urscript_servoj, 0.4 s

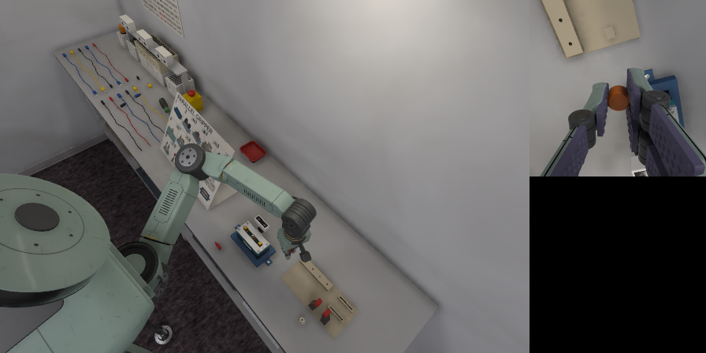R joints -26 112 77 110 67 95 27, 597 -234 165, 3 2 -100, -91 41 -2, 15. Torso joints 612. Base. Camera 235 -414 1094, 46 38 -81, 67 -74 3
servoj([-0.4591, 1.9478, 1.3451, 1.9188, 1.1719, 1.6640, 0.4726])
rq_move(223)
set_torso([0.612])
set_base([0.000, 0.000, 0.0000])

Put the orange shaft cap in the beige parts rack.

servoj([-0.3818, 1.9229, 1.4585, 1.8897, 1.2039, 1.5671, 0.2067])
rq_move(254)
set_base([0.000, 0.000, 0.0001])
